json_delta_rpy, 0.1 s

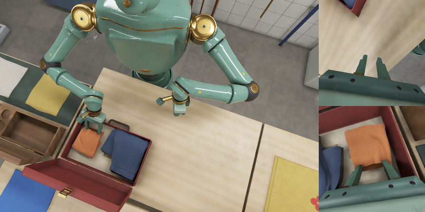R 499 -223 23, 56 -15 -81, -24 -97 0, 60. L 377 188 156, 17 0 -99, -97 -17 -17, 28. Base. Camera 637 142 1060, -29 -4 -96, -14 99 0

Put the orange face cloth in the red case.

{"right": {"position": {"x": 0.2, "y": -0.1, "z": -0.4}}}
